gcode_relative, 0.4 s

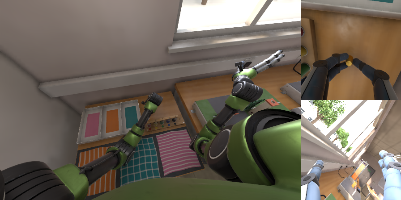R 463 -636 487, 49 -79 36, -68 -10 72, 126, tips 0 -75 146, 12 74 147, -12 74 147. L 528 -104 49, 0 0 -100, 100 5 0, 8, tips 0 12 145, 12 -14 146, -12 -13 146. Base. Head -10 55. Camera 104 -14 791, 56 -10 -82, -17 -98 0

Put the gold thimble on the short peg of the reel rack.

T2 G91 G1 X-9.1 Y-60.9 Z6.1 A0.0 B0.0 C0.0 S0.0
